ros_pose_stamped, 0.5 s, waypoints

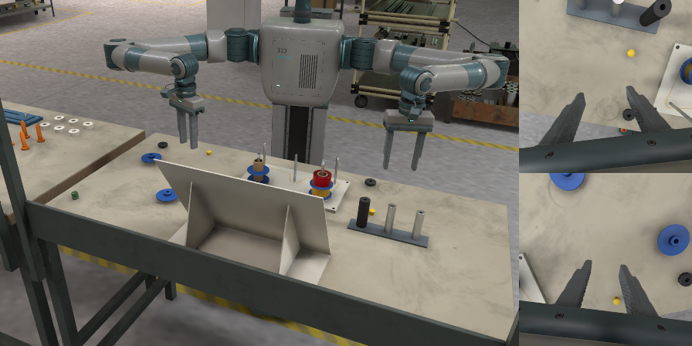R 458 -313 106, 1 0 -100, -57 -82 -1, 48. L 528 367 140, 0 0 -100, 15 -99 0, 72. Base. Camera 1822 189 787, -86 -16 -48, -20 98 2
right_pose: {position: {x: 0.4580, y: -0.3132, z: 0.1064}, orientation: {x: -0.955, y: 0.296, z: -0.003, w: 0.002}}
right_gripper: {position: 0.0479}
left_pose: {position: {x: 0.5275, y: 0.3667, z: 0.1402}, orientation: {x: 0.997, y: 0.073, z: 0.000, w: 0.001}}
left_gripper: {position: 0.0718}
base: {forward: 0.0000, left: 0.0000, turn_left: 0.000}

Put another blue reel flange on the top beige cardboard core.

right_pose: {position: {x: 0.4247, y: -0.4656, z: 0.0609}, orientation: {x: -0.961, y: 0.276, z: -0.001, w: 0.000}}
left_pose: {position: {x: 0.5277, y: 0.3666, z: 0.1408}, orientation: {x: 0.997, y: 0.073, z: 0.000, w: 0.001}}
base: {forward: 0.0001, left: -0.0002, turn_left: 0.000}
